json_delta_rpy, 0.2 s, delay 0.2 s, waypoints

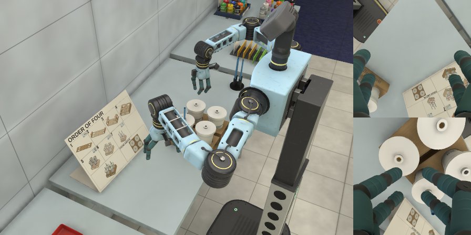R 421 -89 277, 1 1 -100, -84 55 0, 24, tips 18 -20 131, 19 20 131, -19 20 131, -19 -20 131. L 321 401 335, 0 -1 -100, 64 77 0, 105, tips 18 60 131, 19 -60 131, -19 -60 131, -19 61 131. Base. Camera -219 1170 1325, 39 -64 -66, -85 -53 0

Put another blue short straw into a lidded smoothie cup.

{"right": {"position": {"x": -12.7, "y": -121.6, "z": -0.5}, "rotation": {"roll": -0.3, "pitch": 0.6, "yaw": -6.1}, "grip": 0.22, "thumb": {"thumb_x": 0.0, "thumb_y": 0.2, "thumb_z": 0.0}, "index": {"index_x": 0.0, "index_y": -0.1, "index_z": 0.2}, "middle": {"middle_x": 0.0, "middle_y": -0.3, "middle_z": 0.1}, "ring": {"ring_x": 0.0, "ring_y": 0.8, "ring_z": 0.1}}, "left": {"position": {"x": -0.1, "y": 1.0, "z": -0.3}, "rotation": {"roll": 0.2, "pitch": -0.3, "yaw": 0.2}, "grip": 0.93, "index": {"index_x": 0.0, "index_y": -0.4, "index_z": -0.9}, "middle": {"middle_x": 0.0, "middle_y": -0.6, "middle_z": -0.8}, "ring": {"ring_x": 0.0, "ring_y": 0.3, "ring_z": 0.0}}, "base": {"forward": -0.1, "left": 0.9, "turn_left": 0.0}}
